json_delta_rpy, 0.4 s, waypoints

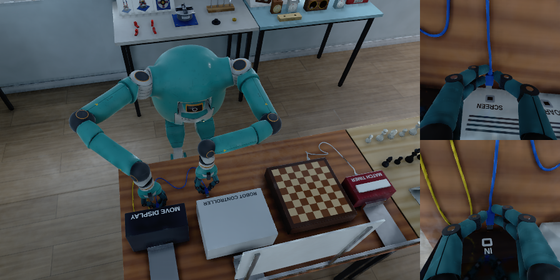R 563 -242 42, 8 13 -99, -11 99 12, 7, tips 0 -12 145, 12 10 146, -12 13 147. L 536 -27 47, 17 -4 -98, -2 100 -4, 7, tips 0 13 145, 12 -8 146, -12 -13 146. Base. Camera 1153 -179 1178, -60 16 -78, 22 97 2

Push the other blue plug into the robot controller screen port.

{"right": {"position": {"x": 26.0, "y": -2.1, "z": 1.4}, "rotation": {"roll": -0.3, "pitch": 0.6, "yaw": -0.5}, "grip": 0.00, "thumb": {"thumb_x": 0.0, "thumb_y": 17.1, "thumb_z": -8.2}, "index": {"index_x": 0.0, "index_y": -14.0, "index_z": -5.9}, "middle": {"middle_x": 0.0, "middle_y": -15.0, "middle_z": -6.0}}, "left": {"position": {"x": 27.1, "y": 4.0, "z": -2.6}, "rotation": {"roll": -0.1, "pitch": -0.5, "yaw": 0.0}, "grip": 0.00, "thumb": {"thumb_x": 0.0, "thumb_y": -17.0, "thumb_z": -8.1}, "index": {"index_x": 0.0, "index_y": 13.0, "index_z": -6.4}, "middle": {"middle_x": 0.0, "middle_y": 13.2, "middle_z": -5.0}}, "base": {"forward": -0.2, "left": 0.0, "turn_left": 0.0}}
